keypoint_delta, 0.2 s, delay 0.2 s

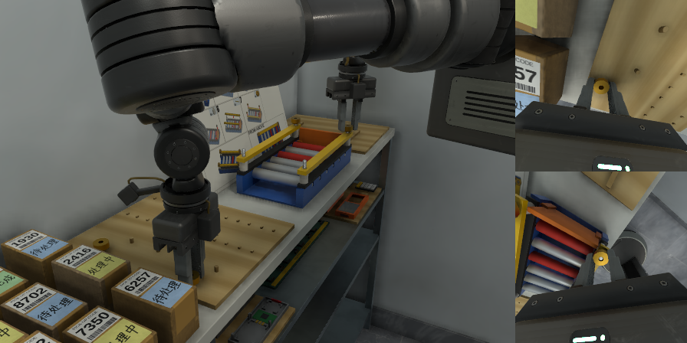R 226 321 1078, 0 100 0, 97 0 26, 24. L -102 404 563, 0 100 0, 36 1 93, 26. Camera 1247, 0 38 92, 100 0 0

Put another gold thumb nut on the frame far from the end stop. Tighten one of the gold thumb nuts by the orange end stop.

R501500500520501535482500465 L531469545493501490508501512
